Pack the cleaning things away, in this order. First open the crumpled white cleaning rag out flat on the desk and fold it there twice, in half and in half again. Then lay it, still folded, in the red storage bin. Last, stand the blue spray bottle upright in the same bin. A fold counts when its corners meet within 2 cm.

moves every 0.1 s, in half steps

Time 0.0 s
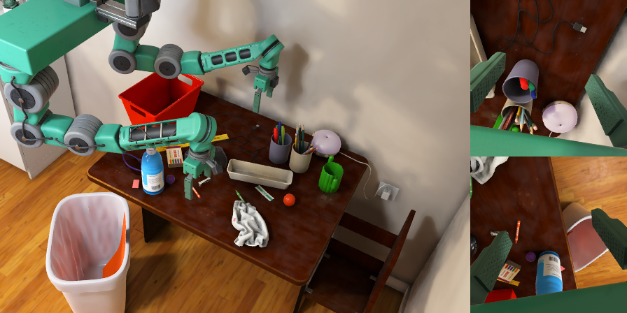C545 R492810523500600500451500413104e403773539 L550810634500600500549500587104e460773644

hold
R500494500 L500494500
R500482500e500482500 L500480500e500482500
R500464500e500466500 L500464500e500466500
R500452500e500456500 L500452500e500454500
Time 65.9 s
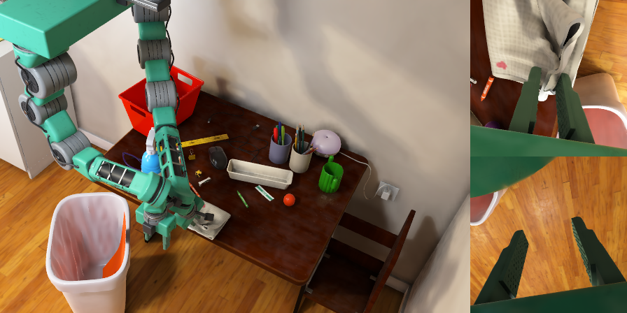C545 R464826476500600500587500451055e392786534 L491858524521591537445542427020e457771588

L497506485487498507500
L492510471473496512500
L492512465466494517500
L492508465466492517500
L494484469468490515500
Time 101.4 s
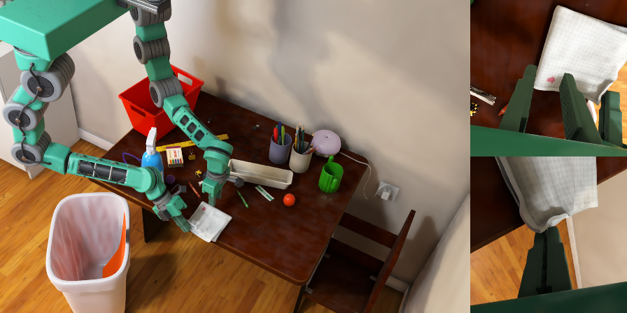C545 R487861513561573469565432466002e358792543 L507847537500600500451500413030e458789618

R503494505500500500513
R502492507
hold
R499498502
R497498498500500500515
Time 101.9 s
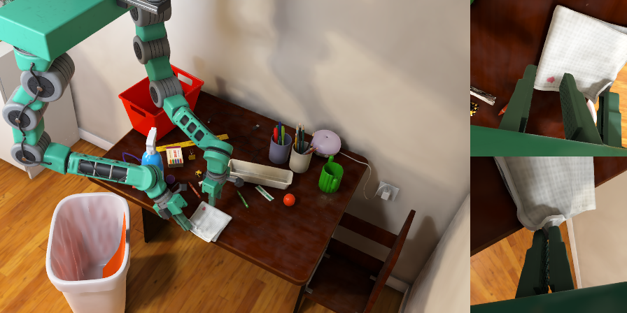C545 R488860514561573469565432467008e358792542 L507847537500600500451500413030e458789618

R489494491
R481490482502500501508
R477490481510500510500
R478490483518500517509
R484488488522500520500
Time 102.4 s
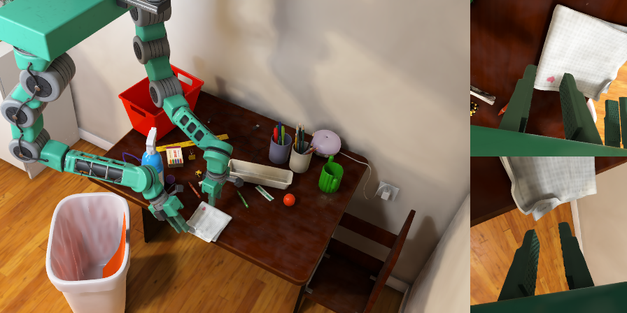C545 R483857510556579474569438462029e356791546 L507847537500600500451500413030e458789618

R486492492524498524509
R488492496526498526500
R490494497526498526507
R491494498524498527500
R494496501524498527504
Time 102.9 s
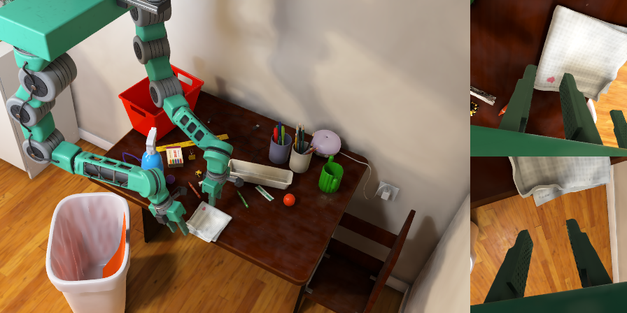C545 R480855509537593494581465452043e368794546 L507847537500600500451500413030e458789618

R497496500523498526500
R499496502523496526504
R501496506524496527500
R501496506521496525500
R500496503512498517500
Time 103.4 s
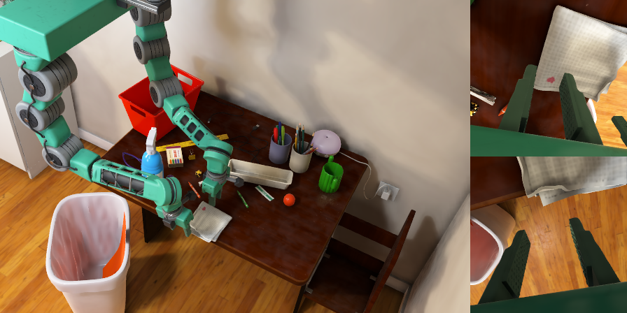C545 R480854510515598515587494451050e384795540 L507847537500600500451500413030e458789618

hold
hold
hold
R508498516500500500481 L508496506498500503500
R515498532499500502461 L513492513493502505500
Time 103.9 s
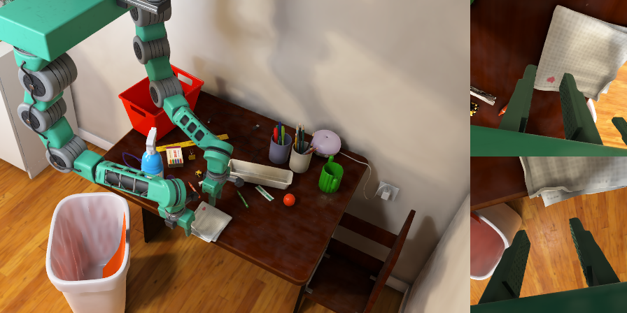C545 R480854511512598517587498451050e386794539 L507847537499600499451499413030e458789618

R519498541498500503500 L515492517492502504500
R517500539499500504460 L514492514492500504500
R514502534 L513494510495500503500
R515504530499500502460 L509494507495500503500
R513508526499500502464 L505498507
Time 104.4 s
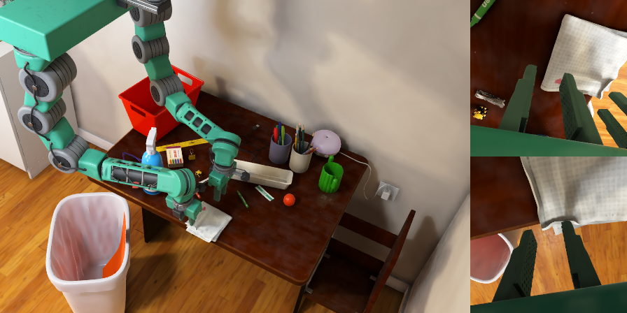C545 R484854521509598515587500451028e388795539 L511845541496600493451492413030e458789622

R511514524
R509518517
R507518513
R504520508
R502524501
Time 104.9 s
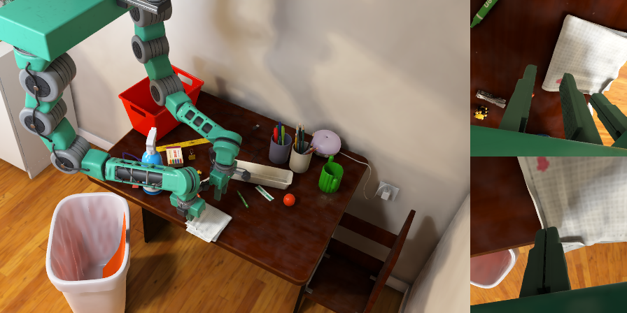C545 R487859525508598515587500451000e390795539 L511845541495600493451491413030e458789622

R499518494
R498510486
R498506483
R498506483
R500506484
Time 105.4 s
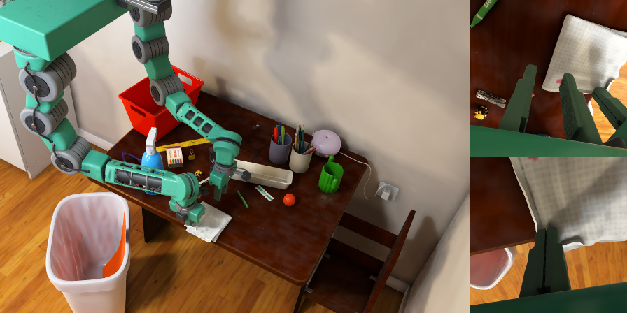C545 R486862522508598516587500451000e390795538 L511845541495600493451491413030e458789622

R503506487
R504504488
R504504488
R502498491
R499488492500500500510
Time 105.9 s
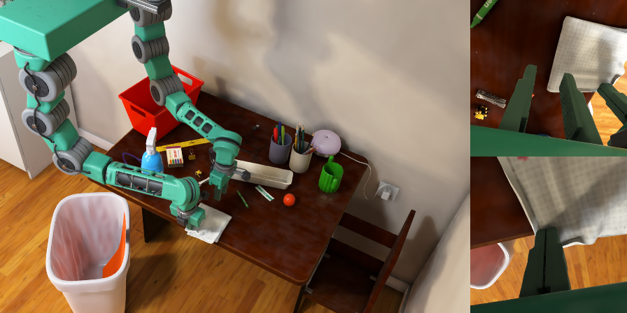C545 R487863519509598515587500451000e392795538 L511845541495600493451491413030e458789622

R496472489500500500507
R491464485500500500532
R482466475501500498500
R471476466504500498540
R468486467504500498540
